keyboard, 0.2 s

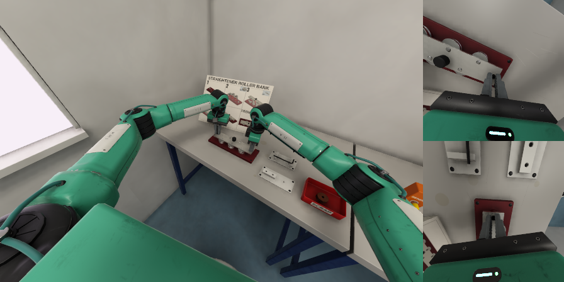R 207 525 506, -1 100 0, -39 0 -92, 9. L 35 523 637, 0 100 1, -92 -1 38, 8. Base. Camera 580, 0 68 73, 100 0 0

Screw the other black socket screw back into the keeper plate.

R> x9 L> x8
